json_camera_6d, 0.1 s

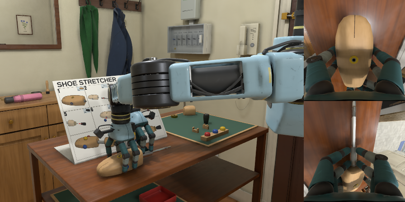R -26 168 902, 31 93 -19, 56 -34 -75, 11, tips 19 -16 130, 19 11 130, -19 12 129, -19 -16 130. L -96 196 845, 0 98 20, -62 -16 76, 72, tips 18 44 131, 19 -45 131, -19 -44 131, -19 41 131. Base. Camera 387, 0 -98 -21
{"right": {"position": [-0.026, 0.168, 0.902], "rotation": [0.765, -0.126, 0.631, 0.564, -0.343, -0.752], "gripper": 0.011, "thumb": [0.019, -0.016, 0.130], "index": [0.019, 0.011, 0.130], "middle": [-0.019, 0.012, 0.129], "ring": [-0.019, -0.016, 0.130]}, "left": {"position": [-0.096, 0.196, 0.845], "rotation": [-0.781, 0.129, -0.611, -0.625, -0.158, 0.765], "gripper": 0.072, "thumb": [0.018, 0.044, 0.131], "index": [0.019, -0.045, 0.131], "middle": [-0.019, -0.044, 0.131], "ring": [-0.019, 0.041, 0.131]}, "base": [0.000, 0.000, 0.000]}

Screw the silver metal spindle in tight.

{"right": {"position": [-0.025, 0.170, 0.905], "rotation": [0.773, -0.139, 0.619, 0.618, -0.058, -0.784], "gripper": 0.026, "thumb": [0.019, -0.022, 0.130], "index": [0.019, 0.021, 0.130], "middle": [-0.019, 0.021, 0.131], "ring": [-0.019, -0.023, 0.131]}, "left": {"position": [-0.097, 0.195, 0.847], "rotation": [-0.773, 0.129, -0.621, -0.634, -0.157, 0.757], "gripper": 0.057, "thumb": [0.019, 0.030, 0.130], "index": [0.019, -0.019, 0.128], "middle": [-0.019, -0.017, 0.127], "ring": [-0.019, 0.018, 0.127]}, "base": [0.000, 0.000, 0.000]}
